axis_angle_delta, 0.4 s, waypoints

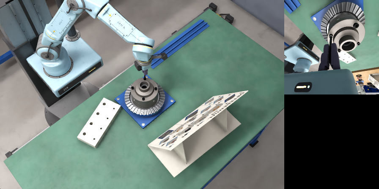R 524 239 187, 1 0 -100, 97 -24 1, 5. Base. Camera 1176 -290 1453, -39 30 -87, 66 75 -4

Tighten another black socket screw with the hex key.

position: 0.0 -0.1 -0.2; rotation: 0.00 0.00 -1.00 31.3; gripper: 0.0
